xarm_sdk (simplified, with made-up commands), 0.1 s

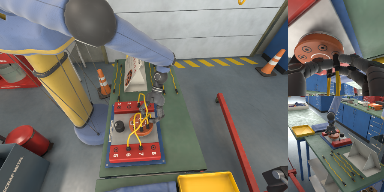R 740 -372 116, -12 -54 -83, 95 -32 7, 7, tips 0 -17 158, 15 15 161, -15 11 159. Base. Camera 793 -788 808, -13 65 -75, 98 18 -1
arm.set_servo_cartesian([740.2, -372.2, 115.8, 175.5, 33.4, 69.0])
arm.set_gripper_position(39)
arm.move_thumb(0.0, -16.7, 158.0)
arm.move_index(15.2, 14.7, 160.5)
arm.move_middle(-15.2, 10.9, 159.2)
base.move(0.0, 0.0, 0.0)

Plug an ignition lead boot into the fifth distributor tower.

arm.set_servo_cartesian([740.9, -373.1, 112.2, 175.0, 33.3, 68.7])
arm.set_gripper_position(0)
arm.move_thumb(0.0, -2.1, 150.2)
arm.move_index(15.2, -2.4, 149.2)
arm.move_middle(-15.2, 0.2, 153.0)
